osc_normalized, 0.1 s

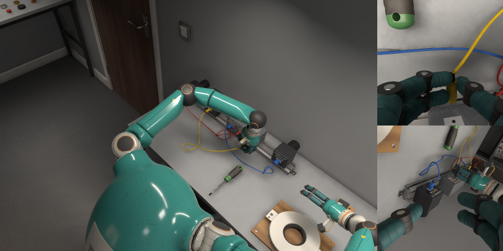R 462 -345 185, 26 85 -46, -39 53 75, 40, tips 0 -29 145, 12 28 147, -12 28 147. L 533 -3 68, 6 15 -99, 9 98 16, 4, tips 0 26 148, 12 5 137, -12 3 137. Base. Camera -223 -441 1165, 45 49 -75, 73 -68 0

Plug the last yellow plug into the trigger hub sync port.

[0.000, 0.000, 0.000, 0.000, 0.000, 0.000, 0.37, 0.000, 0.000, 0.000, 0.000, 0.000, 0.000, 0.000, 0.000, 0.000, 0.036, 0.007, 0.009, 0.006, 0.009, 0.022, 1.00, 0.000, 0.000, 0.000, 0.000, 0.000, 0.000, 0.000, 0.000, 0.000, 0.000, 0.000, 0.000]
